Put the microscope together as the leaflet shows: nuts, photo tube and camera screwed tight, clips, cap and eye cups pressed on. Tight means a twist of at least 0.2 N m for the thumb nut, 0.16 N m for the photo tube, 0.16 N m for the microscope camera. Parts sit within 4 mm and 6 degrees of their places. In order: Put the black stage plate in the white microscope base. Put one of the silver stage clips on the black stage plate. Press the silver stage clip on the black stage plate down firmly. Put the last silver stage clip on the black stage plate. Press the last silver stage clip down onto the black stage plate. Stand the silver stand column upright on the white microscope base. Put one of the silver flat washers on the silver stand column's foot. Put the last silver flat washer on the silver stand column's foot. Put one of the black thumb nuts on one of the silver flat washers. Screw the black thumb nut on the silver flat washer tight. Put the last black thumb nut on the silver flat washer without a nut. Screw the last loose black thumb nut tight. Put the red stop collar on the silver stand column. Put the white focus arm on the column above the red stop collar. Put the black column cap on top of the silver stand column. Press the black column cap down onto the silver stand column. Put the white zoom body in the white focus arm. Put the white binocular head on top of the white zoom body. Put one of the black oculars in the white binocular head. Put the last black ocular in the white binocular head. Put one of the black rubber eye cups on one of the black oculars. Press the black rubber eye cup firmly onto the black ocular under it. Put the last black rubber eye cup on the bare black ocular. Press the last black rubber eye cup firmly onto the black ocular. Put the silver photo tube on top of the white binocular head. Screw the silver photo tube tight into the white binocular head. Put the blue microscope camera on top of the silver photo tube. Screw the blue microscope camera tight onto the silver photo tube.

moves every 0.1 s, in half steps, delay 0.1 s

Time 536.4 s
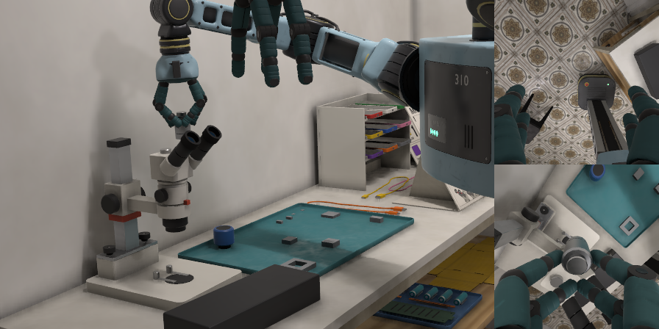C512 R465558642502600503600498508026t519479631i519521631m481507626r481494626e533524673 L506521478500600500473500596112t519566631i519434631m481434631r481566631e573500464

R469492412
R481504444
hold
hold
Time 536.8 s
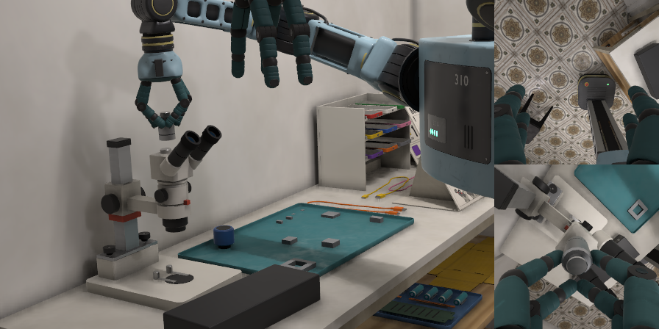C512 R460557628502600503600498508026t519479631i519521631m481507626r481494626e525518663 L506521478500600500473500596112t519566631i519434631m481434631r481566631e573500464

hold
R503498500498500501500
hold
hold
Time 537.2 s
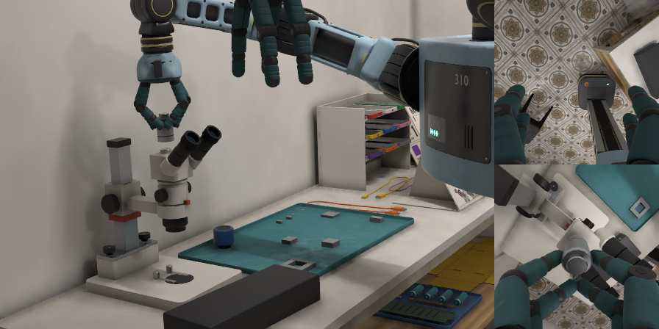C512 R460557627501600502600498508026t519479631i519521631m481507626r481494626e524518663 L506521478500600500473500596112t519566631i519434631m481434631r481566631e573500464

R500504500500500503500
R498510501498500504500
R498512501498500504500
R500512500
hold
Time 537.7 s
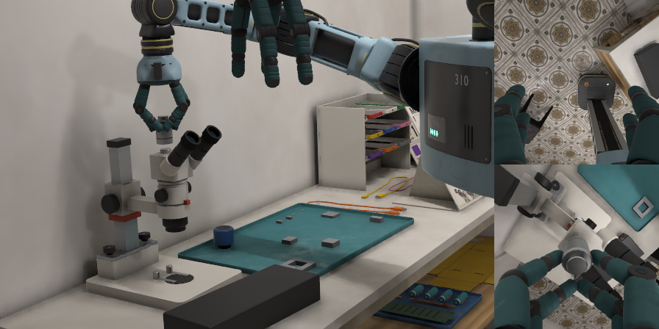C512 R459559628500600501600500508026t519479631i519521631m481507626r481494626e525519663 L506521478500600500473500596112t519566631i519434631m481434631r481566631e573500464

hold
hold
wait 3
R506498501
hold
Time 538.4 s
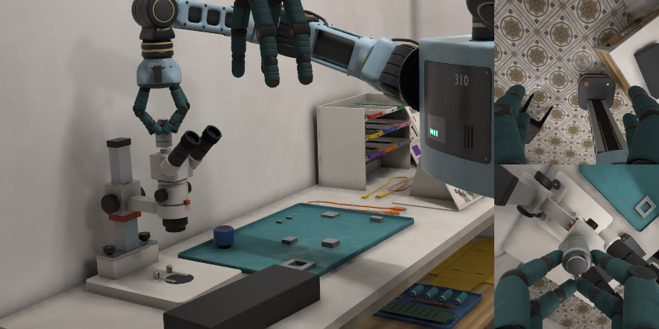C512 R459560628499600501600501508026t519479631i519521631m481507626r481494626e525520664 L506521478500600500473500596112t519566631i519434631m481434631r481566631e573500464

hold
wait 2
R503502500
R503506500501502502500
R504510502
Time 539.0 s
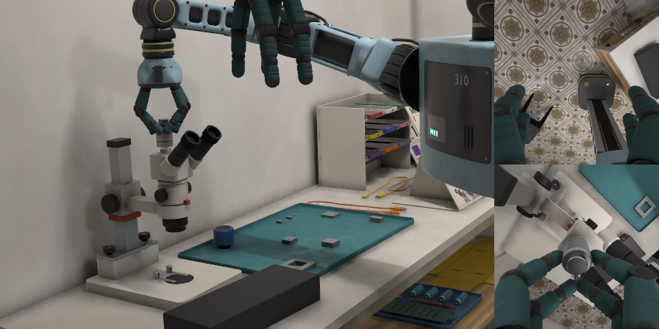C512 R459560628499600501600501508026t519479631i519521631m481507626r481494626e525520664 L506521478500600500473500596112t519566631i519434631m481434631r481566631e573500464

R506510501
R504510499500500500500
R504508499
hold
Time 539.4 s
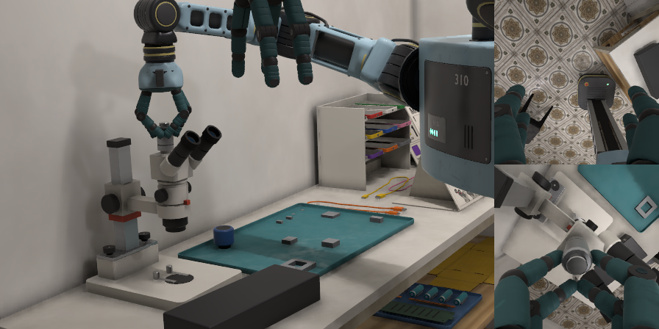C512 R459562628499600501600501507026t519479631i519521631m481507626r481494626e525521665 L506521478500600500473500596112t519566631i519434631m481434631r481566631e573500464

R503502500
hold
hold
R500500500500524500500t500513496i500479492m500496499r500503499
R494500499500550500500
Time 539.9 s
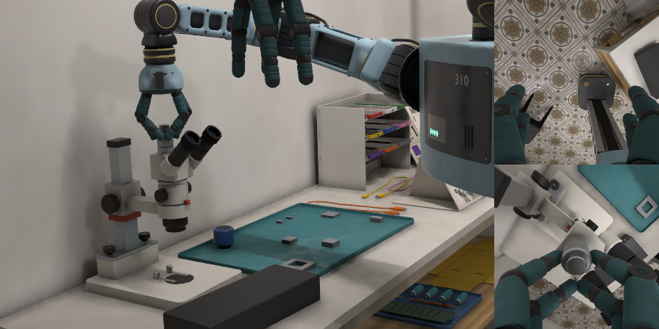C512 R459563628499600501600501507026t519479631i519521631m481507626r481494626e525521665 L506521478500600500473500596112t519566631i519434631m481434631r481566631e573500464

R488500504500588500500e490490485
R485500507500618500500e491486482
R483500511500638500500
R484500515500644500500
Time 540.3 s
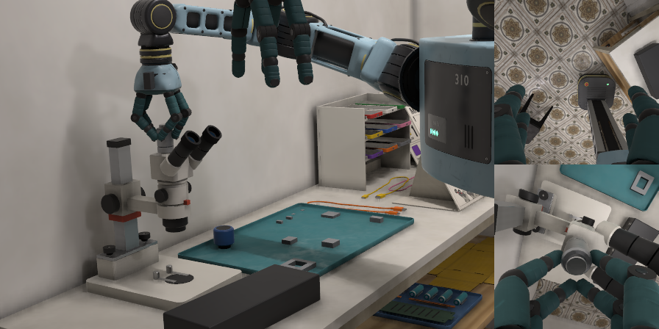C512 R458563628500600502594501466026t518479631i519521631m481506627r481493627e524520663 L506521478500600500473500596112t519566631i519434631m481434631r481566631e573500464

R486500518500646500500t500512497i500480493m500498499r500503499
R492500522500648500500e497496492
R497500522500648500500e500494497
R501500524500648500500t500511497i500481493m500499499r500501499e504494502
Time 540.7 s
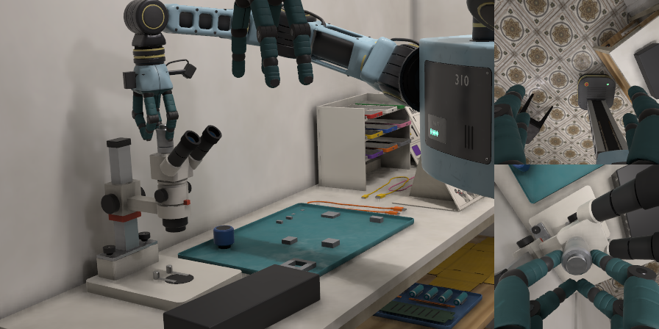C512 R455563631502600501538500407026t518479631i519521631m481507627r481493627e523519662 L506521478500600500473500596112t519566631i519434631m481434631r481566631e573501464

R506500523500648500500i500482494m500500499e505496506
R510500523501648502500t500510497i500483494r500499500e510498513
R516500520501648502500m500501500e512500516
R519500518500648500500m500499500r500501500e514500517
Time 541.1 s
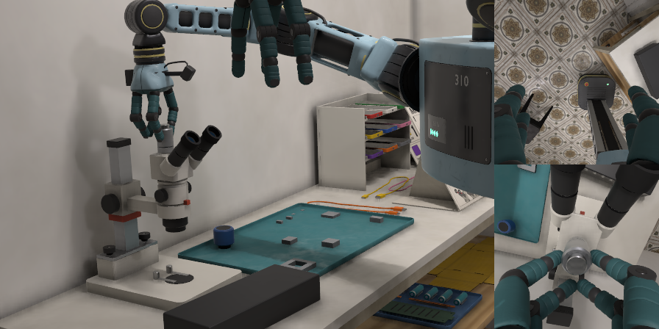C512 R455563634502600500455501411026t518479631i519521631m481507627r481493627e525518663 L506521478500600500473500596112t519566631i519434631m481434631r481566631e573501464

R523500513500648500500t500511496i500481493e516500518
R525500509500648500500e516500518
R525500503500648500500e515500516
R524500499500648500500m500498499r500502499e514500514
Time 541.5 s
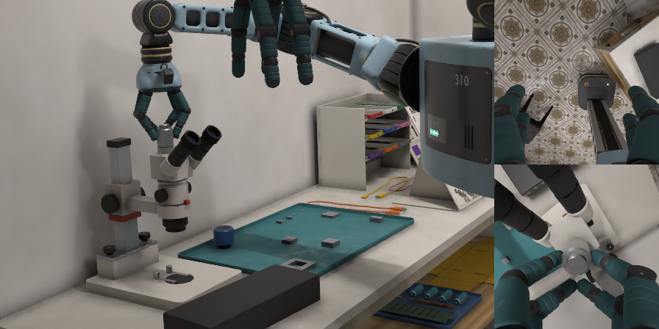C512 R457563637501600499403501476026t518479631i519521631m481507627r481493627e528518667 L506521478500600500473500596112t519566631i519434631m481434631r481566631e573501464

R523500494500648500500t501513496i500479492m500496498r500504498e511498511
R523500490500648500500e509496508
R519500485499648498500t500514496i499478492m500495498r500505498e508494504
R516500482499648498500e501500502
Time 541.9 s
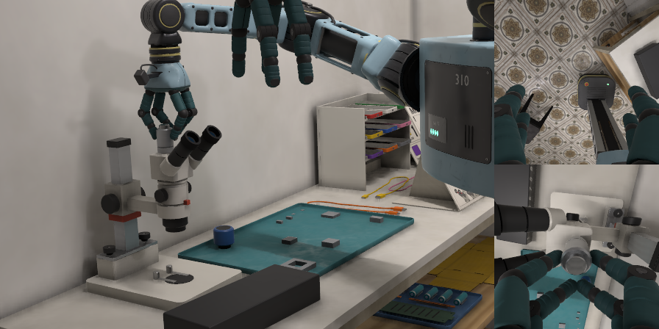C512 R461563637499600499418500557026t519479631i519521631m481507626r481494626e531518669 L506521478500600500473500596112t519566631i519434631m481434631r481566631e573500464

R511500479500648500500r500504498e496504498
R507500477500648500500e492500493
R503498478500648500500t501513496i499480492m500497498r500503498e491494489
R498498478500640500500e490488485
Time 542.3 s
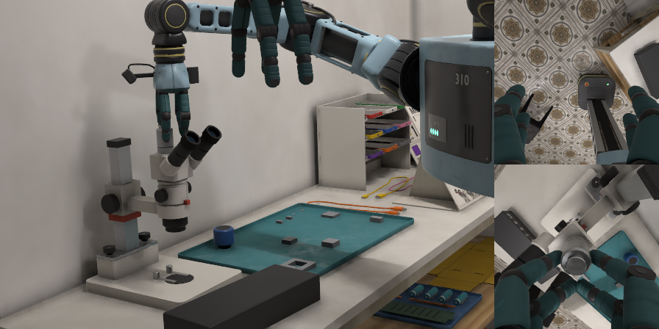C512 R463563633499600499489501599026t518479631i519521631m481506626r481494626e531518669 L506521478500600500473500596112t519566631i519434631m481434631r481566631e573500464

R498498484500600500500
R499498493500556500500
hold
hold
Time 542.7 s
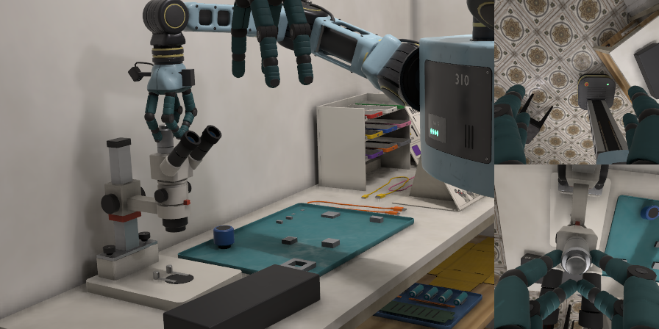C512 R463563630499600500550501586026t519479631i519521631m481507626r481494626e530517668 L506521478500600500473500596112t519566631i519434631m481434631r481566631e573500464

R503498500
hold
Rt500507498i500489496m500498499r500502499
Rt499500500i500499500m500499500r500499500
Rt500498500i500502500m500502500r500498500
Rt500496500i500504500m500504500r500496500
Rt500496500i500504500m500505500r500496500
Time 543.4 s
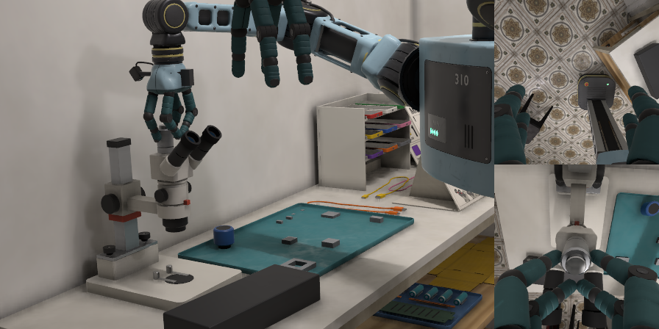C512 R463563631499600500552501585030t519476631i519523631m481508626r481492626e530517668 L506521478500600500473500596112t519566631i519434631m481434631r481566631e573500464

Rt500497500
Rt500501500i500501500m500509503r500491503
Rt500501500m500510504r500489504
Rm500510504r500489504
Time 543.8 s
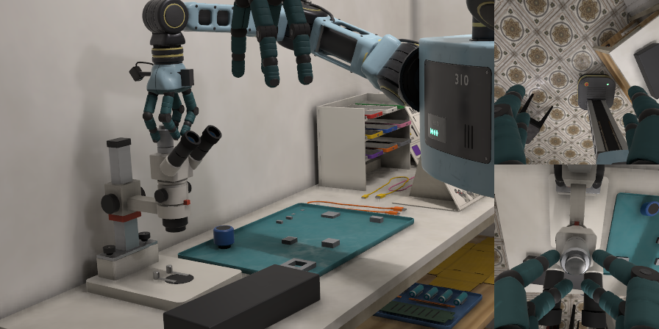C512 R463563631499600500552501585035t519474631i519525631m481515628r481486628e530517668 L506521478500600500473500596112t519566631i519434631m481434631r481566631e573500464

Rm500508502r500492502
R498498501m500505501r500495501
R492496506
R485494510500490500500
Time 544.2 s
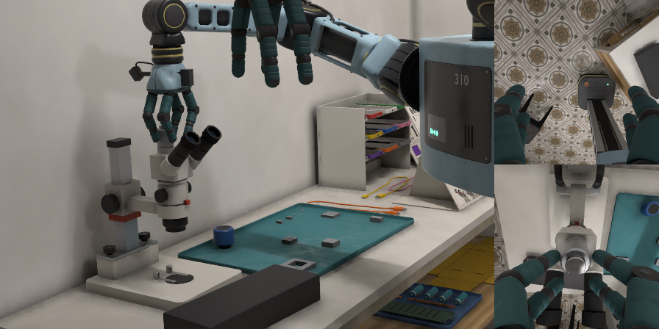C512 R463563631499600500552500585035t519475631i519525631m481523631r481476631e530517668 L506521478500600500473500596112t519566631i519434631m481434631r481566631e573500464

R481494512500476500500
R483496511500444500500
R491498507500406500500
R497496502500372500500e495502494
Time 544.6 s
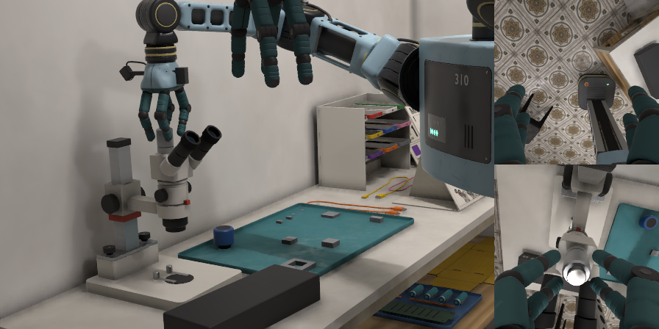C512 R459562633499600500535500594035t519475631i519525631m481524631r481476631e528517666 L506521478500600500473500596112t519566631i519434631m481434631r481566631e573500464

R503498500500354500500
R503498500498348501500
R503500500498346501500e497506500
R503500500500346500500
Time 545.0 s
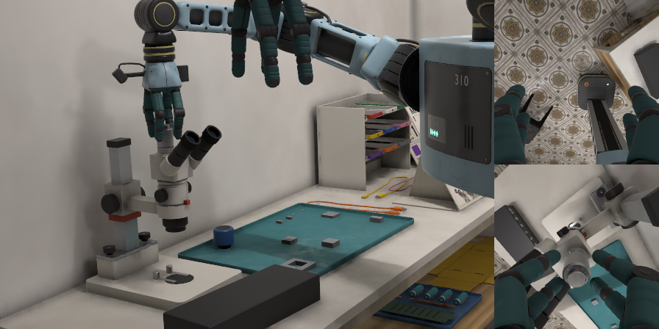C512 R459562633500600499455501589035t519475631i519525631m481524631r481476631e528518666 L506521478500600500473500596112t519566631i519434631m481434631r481566631e573501464

R502500499500346500500
R502498499500346500500
R502498499500346500500m500501501e493504495
R503498500500346500500
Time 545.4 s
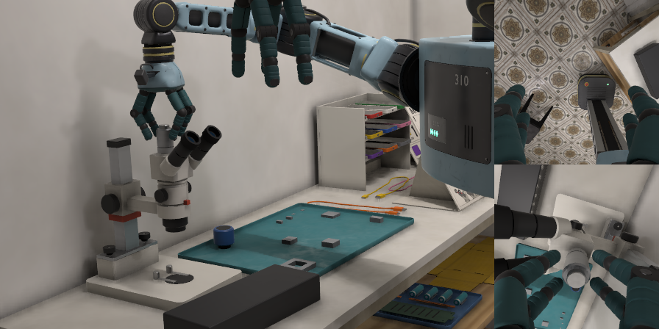C512 R458562633500600499402501521035t519475631i519525631m481524631r481476631e527519666 L506521478500600500473500596112t519566631i519434631m481434631r481566631e573501464

R503498500500346500500m500501500
R503498500500346500500e498502497
R502498499500346500500
R502498499500346500500
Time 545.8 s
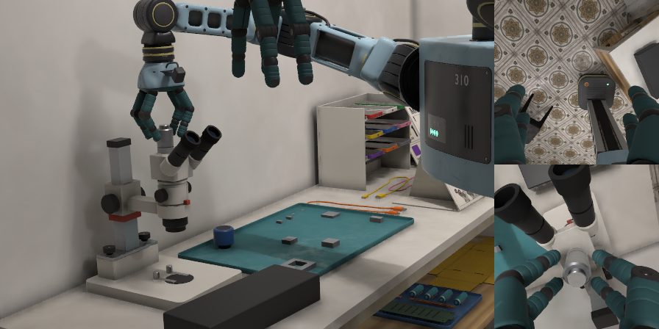C512 R458562633501600500422501437035t519475631i519525631m481525631r481476631e527520666 L506521478500600500473500596112t519566631i519434631m481434631r481566631e573500464

R503498498500346500500e493502495
R503500498500346500500
R504498499500346500500
R504498499500346500500e496504498
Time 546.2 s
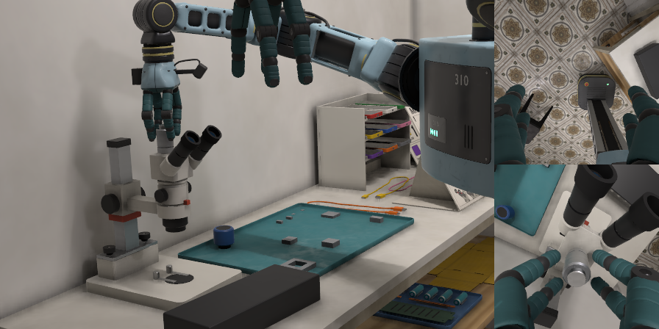C512 R459562632501600500500500400035t519475631i519525631m481525631r481476631e526521666 L506521478500600500473500596112t519566631i519434631m481434631r481566631e573500464

R503498500500346500500
R502498499500346500500
R504498499500346500500e499502498
R504498499500346500500
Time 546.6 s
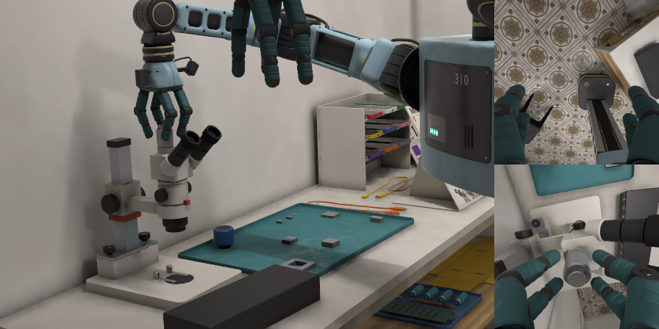C512 R459562632501600501577500437035t519475631i519525631m481525631r481476631e526522666 L506521478500600500473500596112t519566631i519434631m481434631r481566631e573500464

R504498499501346502500
R504498499501374502500
R503498500500420500500
hold
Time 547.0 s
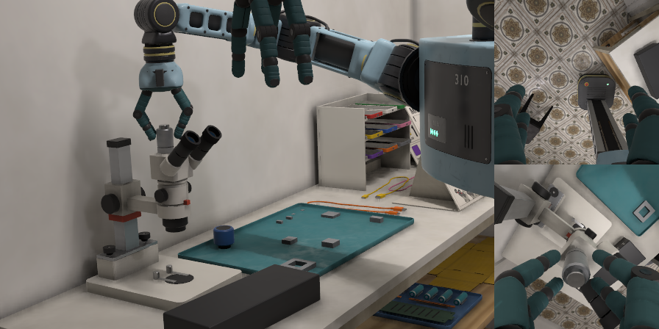C512 R459562632500600501599500513035t519475631i519525631m481525631r481476631e526523666 L506521478500600500473500596112t519566631i519434631m481434631r481566631e573500464

hold
hold
hold
R503500498498502501500t500507500i500494500m500495500r500505500
R503502498498504501500t500513500i500488500m500488500r500511500
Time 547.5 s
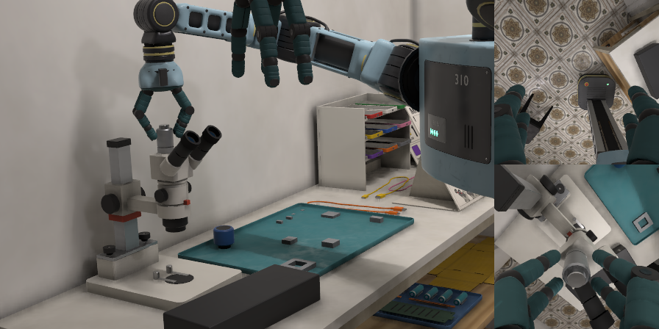C512 R459562633500600501598500522035t519475631i519525631m481525631r481476631e526523666 L506521478500600500473500596112t519566631i519434631m481434631r481566631e573500464

R503502498498508501500i500488500r500511500
R502500499500512500500t500506500i500495500m500495500r500504500
R502498499500522500500i500495500m500495500r500504500e499492496
R502498499500536500500t500504498i500495498m500496498r500504498
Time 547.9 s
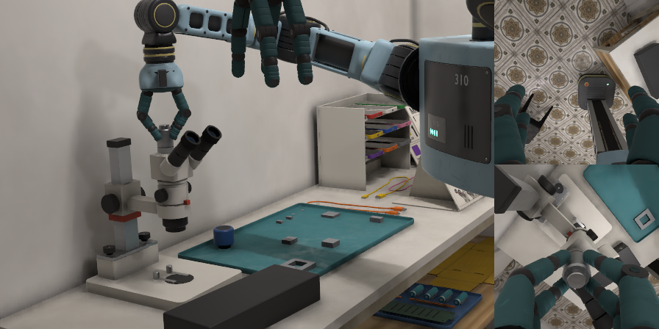C512 R459562632500600500598500517013t519486632i519515631m481515631r481485631e526523667 L506521478500600500473500596112t519566631i519434631m481434631r481566631e573500464

R504498499501574502500t500508497i500489496m500490496r500510496
R504498499501610502500i500492496m500492497r500508497
R504498499500638500500i500492497m500492497r500507498e500494497
R502500499500648500500t500506497i500491496m500491496r500508497
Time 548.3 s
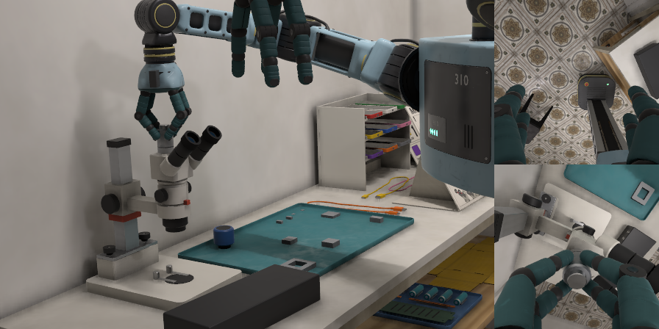C512 R459562632499600501596501473006t519489630i519511630m481512630r481489630e526523667 L506521478500600500473500596112t519566631i519434631m481434631r481566631e573500464

R502500499500652500500t500507497i500490496m500490496r500509496
R503500498500654500500m500489496r500510496e498492494
R503498498500654500500t499507497i500488495m500488495r500511495
R503498498500654500500t499508497
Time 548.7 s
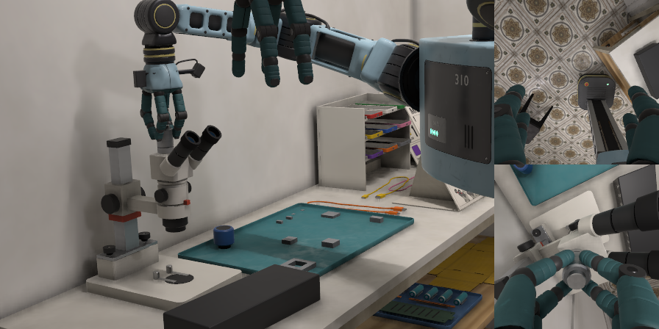C512 R459563632500600501541501409004t519490630i519510630m481511630r481489629e526522666 L506521478500600500473500596112t519566631i519434631m481434631r481566631e573501464

R502498499500652500500e498494494
R502498499500652500500i500490496m500489496r500510496
R503500500500654500500t499506498i500491496m500490496
R503500500500654500500t499505498m500491497r500509497e499492496
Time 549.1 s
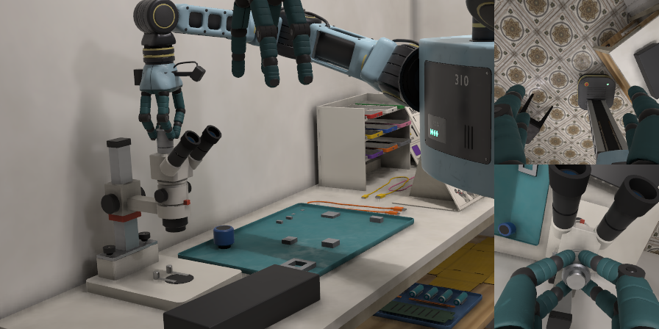C512 R459563632501600501456501410003t519491630i519510630m481511630r481489629e526521666 L506521478500600500473500596112t519566631i519434631m481434631r481566631e573501464

R503500500500654500500i500493497m500492497r500508497
R503500500500654500500t499504498i500494497m500493497r500507497
R503500500500654500500t499504499i500494498m500494498r500506498e500494497
R503500500500654500500t499503499i500495498
